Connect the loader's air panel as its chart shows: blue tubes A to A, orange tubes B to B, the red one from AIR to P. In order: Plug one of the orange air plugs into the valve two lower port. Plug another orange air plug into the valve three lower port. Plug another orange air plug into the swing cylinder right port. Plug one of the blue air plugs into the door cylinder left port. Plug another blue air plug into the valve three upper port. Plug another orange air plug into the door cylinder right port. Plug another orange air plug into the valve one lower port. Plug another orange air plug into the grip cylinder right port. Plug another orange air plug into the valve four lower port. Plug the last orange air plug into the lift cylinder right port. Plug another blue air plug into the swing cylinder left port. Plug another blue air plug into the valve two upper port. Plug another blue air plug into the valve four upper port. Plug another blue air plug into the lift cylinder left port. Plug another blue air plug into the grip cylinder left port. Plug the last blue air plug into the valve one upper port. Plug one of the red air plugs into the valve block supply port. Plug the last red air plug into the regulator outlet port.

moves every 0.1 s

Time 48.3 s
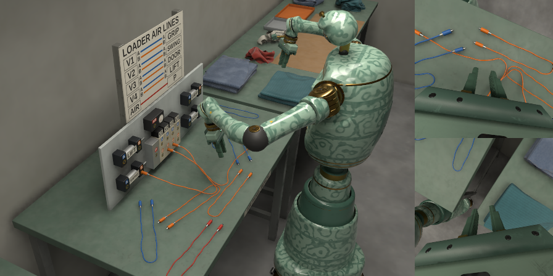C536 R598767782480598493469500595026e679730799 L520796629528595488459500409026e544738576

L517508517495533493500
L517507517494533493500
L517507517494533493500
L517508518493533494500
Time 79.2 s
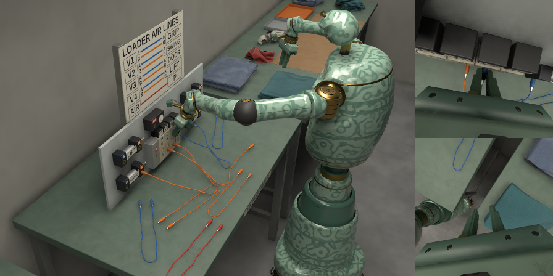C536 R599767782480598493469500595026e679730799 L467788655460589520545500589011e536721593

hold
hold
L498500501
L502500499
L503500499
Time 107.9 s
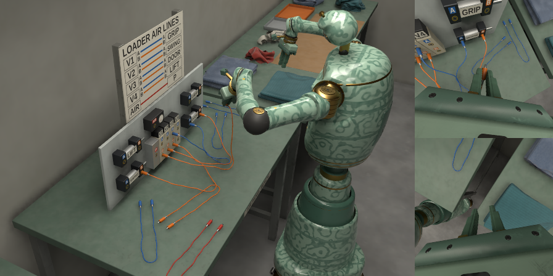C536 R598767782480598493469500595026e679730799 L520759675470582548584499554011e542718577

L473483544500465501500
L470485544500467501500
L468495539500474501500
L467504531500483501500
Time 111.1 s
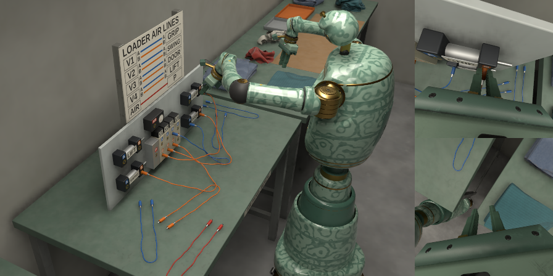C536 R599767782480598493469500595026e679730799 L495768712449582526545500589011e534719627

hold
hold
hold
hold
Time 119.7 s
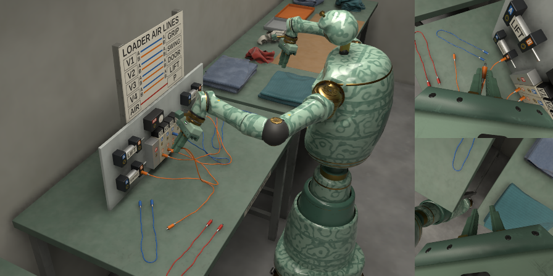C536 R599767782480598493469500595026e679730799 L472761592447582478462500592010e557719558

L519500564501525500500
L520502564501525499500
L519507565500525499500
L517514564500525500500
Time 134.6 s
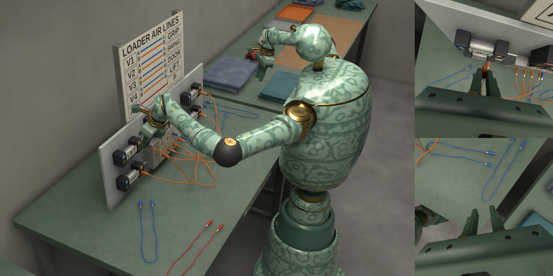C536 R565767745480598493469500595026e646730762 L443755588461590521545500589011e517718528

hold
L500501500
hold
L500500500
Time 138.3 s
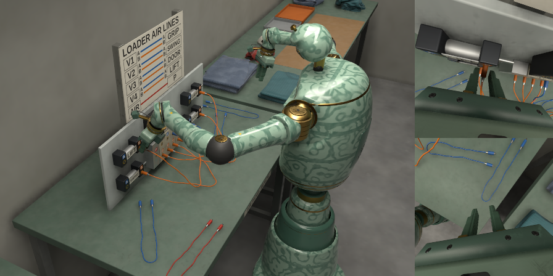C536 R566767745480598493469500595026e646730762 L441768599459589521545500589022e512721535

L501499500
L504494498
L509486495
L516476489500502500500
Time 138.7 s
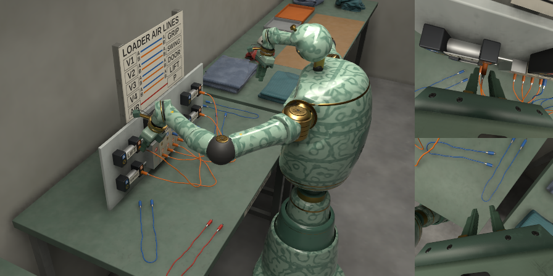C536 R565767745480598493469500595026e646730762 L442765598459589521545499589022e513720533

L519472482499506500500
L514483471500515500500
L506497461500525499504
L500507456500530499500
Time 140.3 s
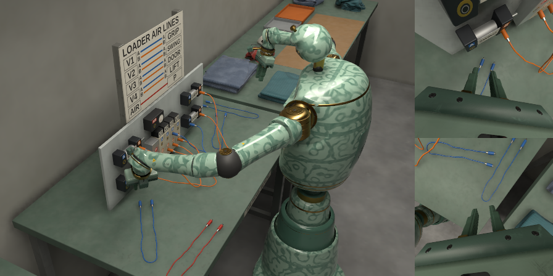C536 R565767745480598493469500595026e646730762 L440789568485589543594500533026e517728527

hold
L498503505500500500503
L495508510
L493517516
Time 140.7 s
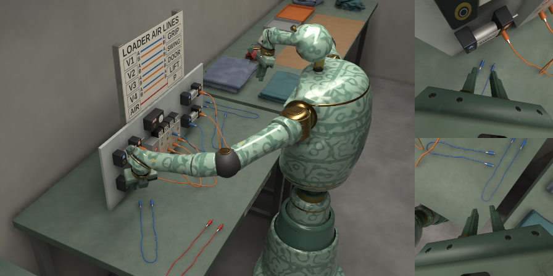C536 R566767745480598493469500595026e646730762 L439790570485589543594500533029e516729529

L493524519500501500500
L495532514
L497538507
L499540502
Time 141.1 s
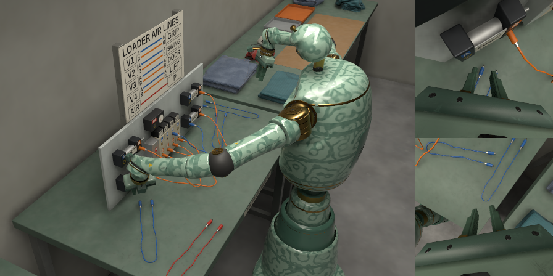C536 R565767745480598493469500595026e646730762 L437804576486589543595500532029e512735536

L500537500
L501530499
L501522500
L501514500
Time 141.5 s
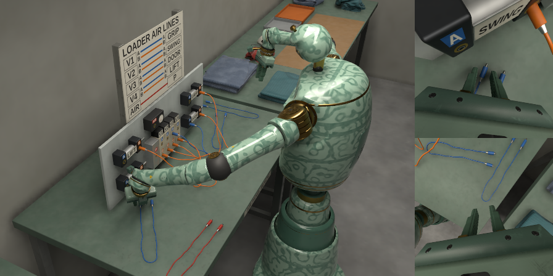C536 R565767745480598493469500595026e646730762 L437817576486589543595500532029e511742541

L500508499
L500503500
L500503500
hold
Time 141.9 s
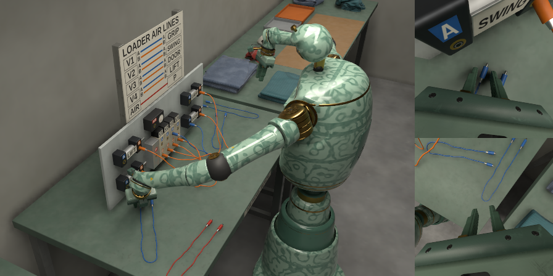C536 R566767745480598493469500595026e646730762 L437818576485589543595500533028e511743541

L500503500500500500492
hold
L501503501500500499492
hold
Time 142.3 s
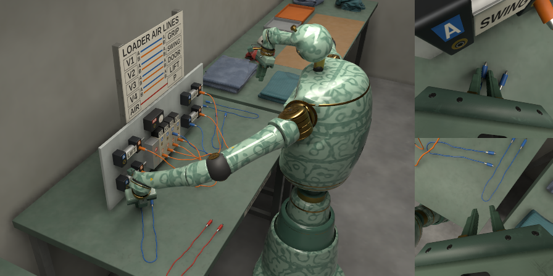C536 R566767745480598493469500595026e646730762 L436818576485589543594500533013e511743541

L502503501500500499495
hold
hold
hold
L503496496500500499496
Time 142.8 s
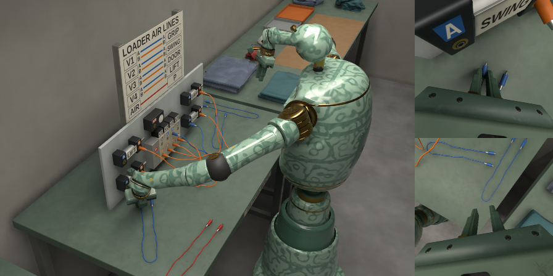C536 R566767745480598493469500595026e646730762 L436818576485589543594500533011e511743541

L505488491
L506474485500500500500e506481481
L507463482
L508454480500499500500
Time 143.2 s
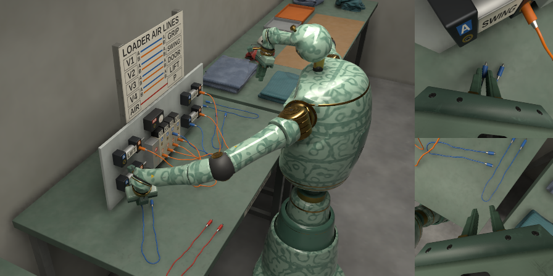C536 R565767745480598493469500595026e646730762 L439809571485589543594500533011e514736534

L507449481500496500500
L505452485500487500500
L504459490500477499500
L503470493500471499500
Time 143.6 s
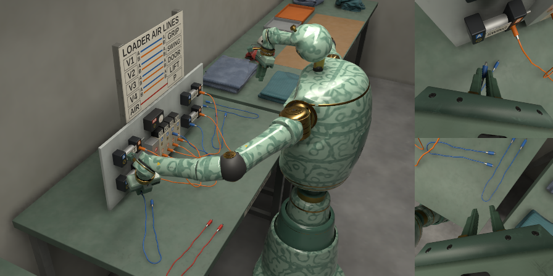C536 R565767745480598493469500595026e646730762 L441790564477589539586500551011e522728523

L502479494500469500500
L501483494500469500500
L498484496501470500500
L487495503500478500500
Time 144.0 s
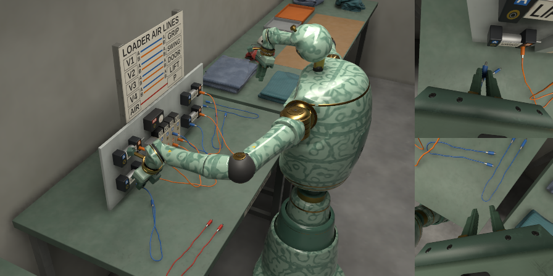C536 R565767745480598493469500595026e646730762 L441782562462589525555500583011e527725518

L477508510500487500500
L477512511500494500500
L485509507
L493504503
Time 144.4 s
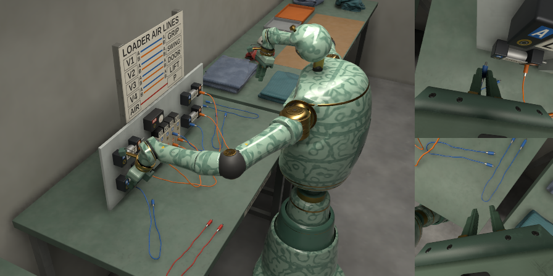C536 R565767745480598493469500595026e646730762 L433785566460589520545500589011e520726524

L498502501
L499501501
hold
hold
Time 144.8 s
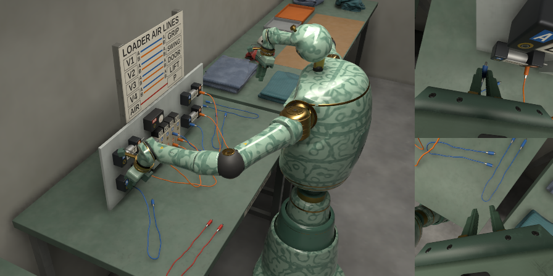C536 R565767745480598493469500595026e646730762 L432786566459589520545500589011e519727525

hold
L502505504
L503511508
L504517512e496501504
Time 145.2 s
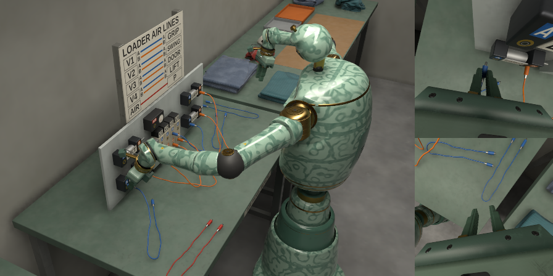C536 R565767745480598493469500595026e646730762 L432788568459589520545500589011e519727526

L504519513
L504519514
L503517513501499500500
L500512510
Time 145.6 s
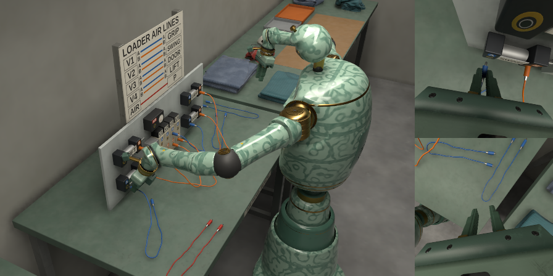C536 R565767745480598493469500595026e646730762 L434796573459589520544500590011e517729528

L497506506
L496502505
L495501503
L493500503
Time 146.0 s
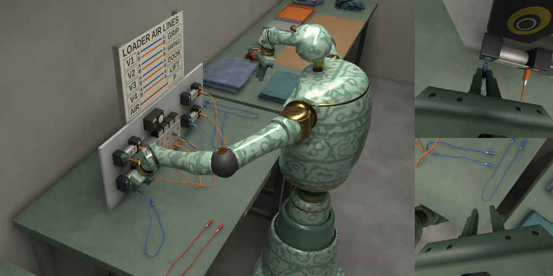C536 R565767745480598493469500595026e646730762 L432798576459589521544499590011e515730531

L492499504
L491499505
L488499506500500501500
L489500506
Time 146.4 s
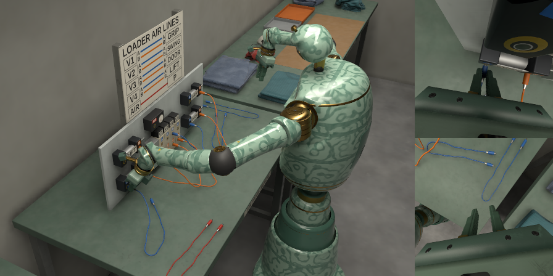C536 R566767745480598493469500595026e646730762 L430798577460590520544500590011e513730534

L491500504
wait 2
L492500504
hold
L492500504
L493500504
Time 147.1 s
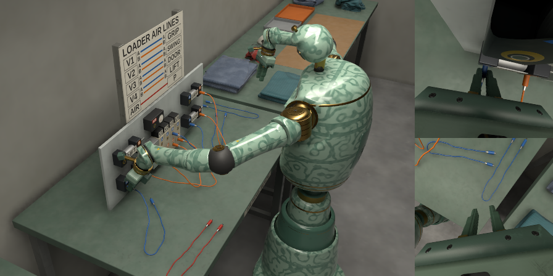C536 R566767745480598493469500595026e646730762 L429798577461590520545500590011e512731535

L498499501
L502499499
L503499499
hold
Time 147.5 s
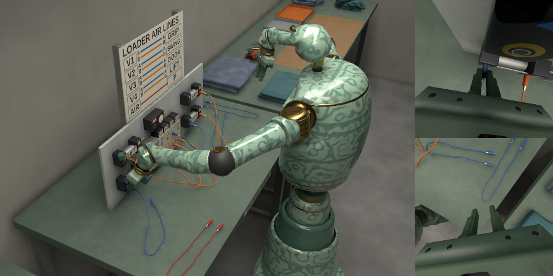C536 R565767745480598493469500595026e646731762 L429798577459589520544500590011e513730533

hold
L502499500500500500511
hold
hold
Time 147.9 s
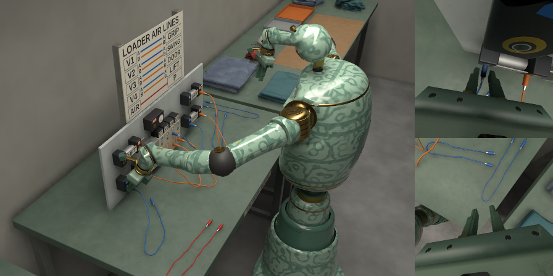C536 R565767745480598493469500595026e646730762 L430798577459589520544500590022e514730532

L501499500
L501498500
L504492498
L510485495
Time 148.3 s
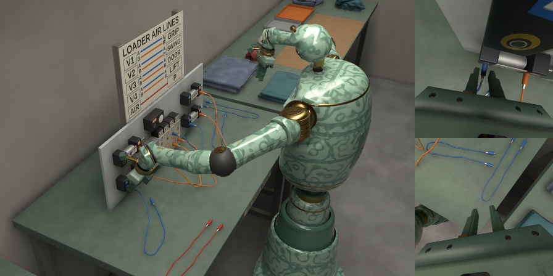C536 R565767745480598493469500595026e646731762 L430797576459589520544500590022e514730531

L518476492500502500500
L525471491501505501500
L531479494502515503500
L533492498504524505504
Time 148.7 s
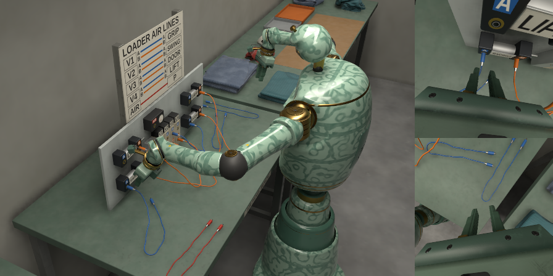C536 R565767745480598493469500595026e646730762 L440787573459587525553500585022e523726521

L531500501505527505500
L526502502505524505500
L519502501504518503500
L512502500503512502500
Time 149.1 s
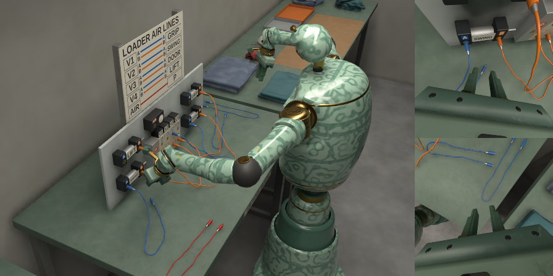C536 R565767745480598493469500595026e646731762 L451788574465583544578500563026e531726514

L506501500
hold
hold
hold
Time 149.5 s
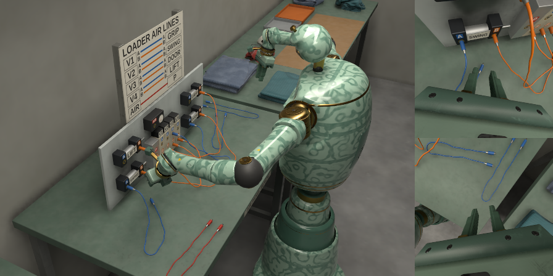C536 R565767745480598493469500595026e646730762 L453788574466582546581500559026e532726513

L498503504500503500500
L496508508500507500500
L493515512500511499500
L492523515500512499500
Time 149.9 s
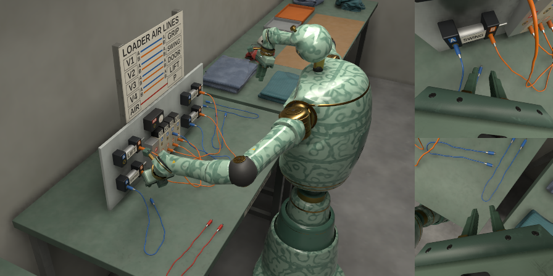C536 R565767745480598493469500595026e646730762 L450793578473582550587499549026e528728517

L494532512500510500500e480509518
L497539507500506501500
L499541502
L500540500
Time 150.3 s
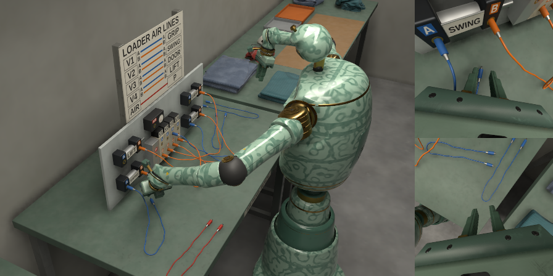C536 R565767745480598493469500595026e646730762 L449809580476582552591500542026e521733524

L500532499
L501524499
L501515500
L500508500
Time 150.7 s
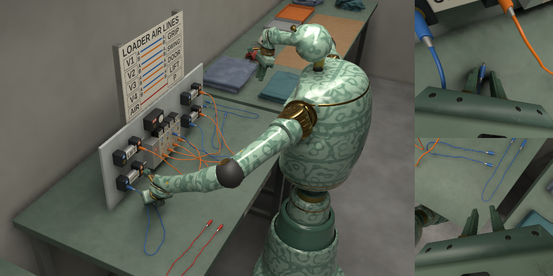C536 R565767745480598493469500595026e646730762 L449818580476582552591500542025e520738527

L500504499
hold
hold
L500503499500500499492
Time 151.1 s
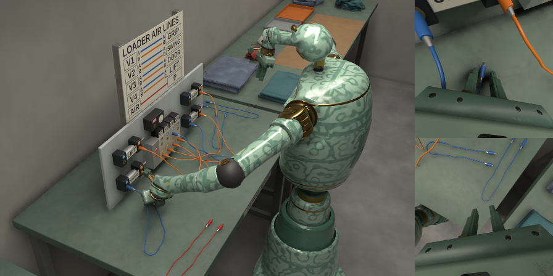C536 R566767745480598493469500595026e646730762 L449818580475582552591500542023e520738527

hold
L502503501499500499492
hold
L502503501500500499496
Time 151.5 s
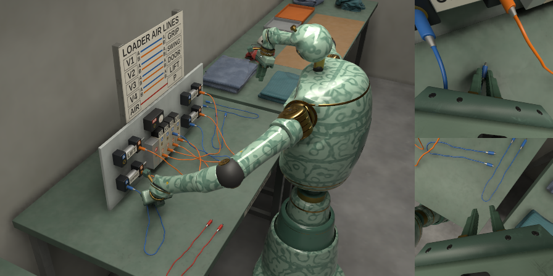C536 R566767745480598493469500595026e646730762 L449818580475582552590500543011e520738527

hold
L502503501500501499496
hold
hold
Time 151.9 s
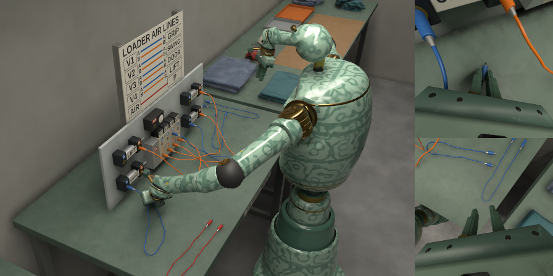C536 R566767745480598493469500595026e646730762 L449818580475582552591500542011e520738527

L504496496
L507487491
L507471485
L509459481
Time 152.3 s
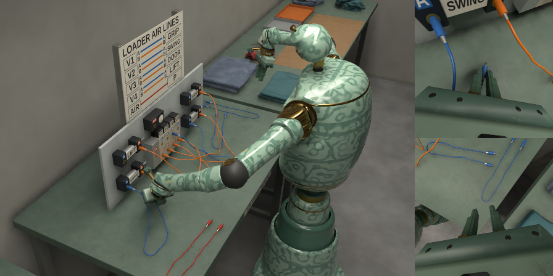C536 R565767745480598493469500595026e646730762 L451810576476582552591500542011e523735523

L509450482
L507444485
L505441490
L503440495
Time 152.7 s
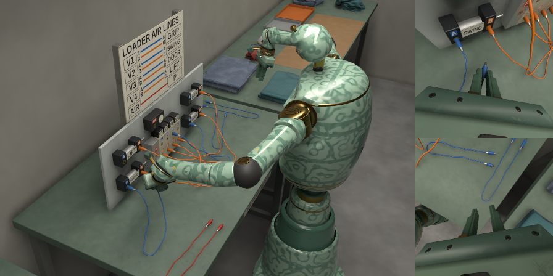C536 R565767745480598493469500595026e646730762 L454787570476582552591500542011e531727514

L503439501500499500500
L505443507500498500500
L513458522499493500500
L521475538500487499500
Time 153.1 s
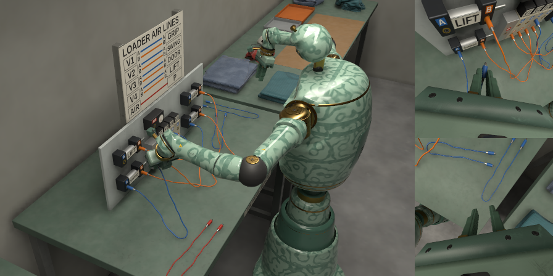C536 R565767745480598493469500595026e646730762 L458767576472582549587500549011e534723512

L525487548500484500500
L527495550500483500500
L526499551500483500500
L525502552501483499500e474500518
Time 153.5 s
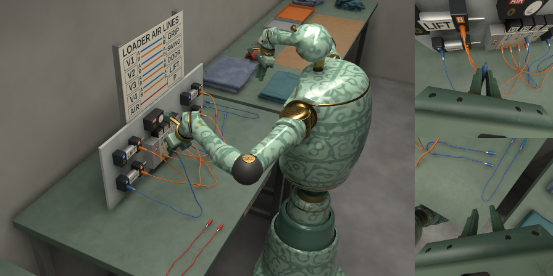C536 R566767745480598493469500595026e646730762 L469765597460582541572501569011e531724514

L521504553501483499500
L516506554500483500500
L510512555500484500500
L502516553501485500500
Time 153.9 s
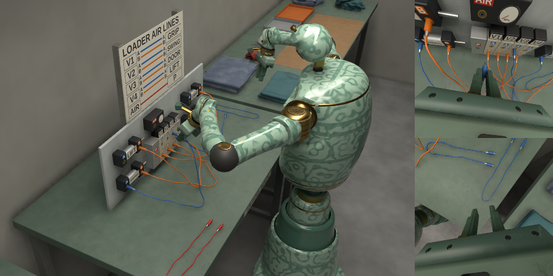C536 R565767745480598493469500595026e646730762 L474769621452582530554500584011e515724530

L490520543501489500500
L481521532501493500500
L481517519e489505524
L486511509
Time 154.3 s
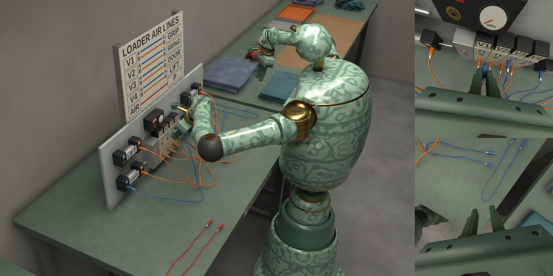C536 R565767745480598493469500595026e646730762 L468777633449582526546500589011e505728547

L492505502500500500500
L497502500
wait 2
L500500499
hold
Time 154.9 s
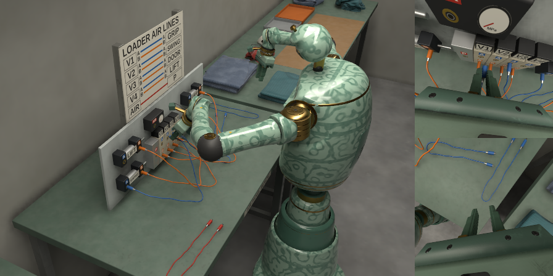C536 R565767745480598493469500595026e646730762 L466778634449582526546500589011e505728548

hold
hold
L501504503501499501500
L502509508501499502500
L503514512
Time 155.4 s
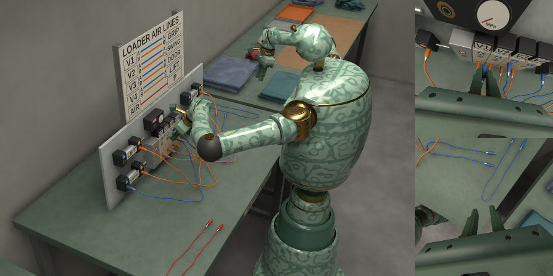C536 R565767745480598493469500595026e646730762 L467780635448581526545500589011e505729550

L504515513501500502500
L503515512501500502500
L502513511501500502500
L499509509
